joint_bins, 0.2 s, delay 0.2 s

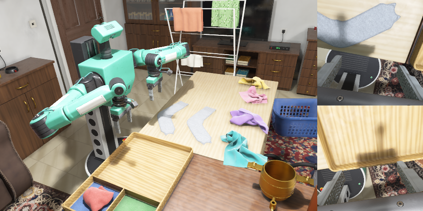R joints 96 78 -72 119 -77 110 -137, 439 -418 982, 0 0 -100, 1 -100 0, 90. L joints 103 6 -80 99 105 -99 96, 448 -97 994, 0 1 -100, 1 -100 -1, 95. Torso joints 486. Base. Camera 1081 -1213 1668, -42 75 -51, 89 45 -7

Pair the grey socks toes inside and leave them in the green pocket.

136 108 125 133 137 127 157 186 133 146 129 143 135 128 126 191 127 128 128 128
